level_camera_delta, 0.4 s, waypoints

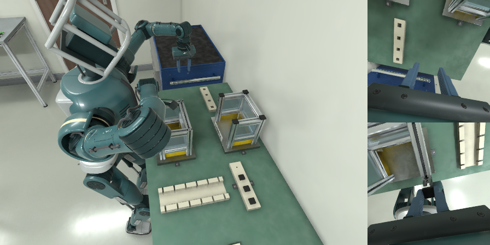R -119 625 556, 0 100 0, 20 0 -98, 24. L 1 596 960, 1 100 3, -98 1 -20, 43. Base. Camera 857, 0 73 69, 100 0 0

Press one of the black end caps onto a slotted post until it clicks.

R503502501500500500476 L500500500 B500500500
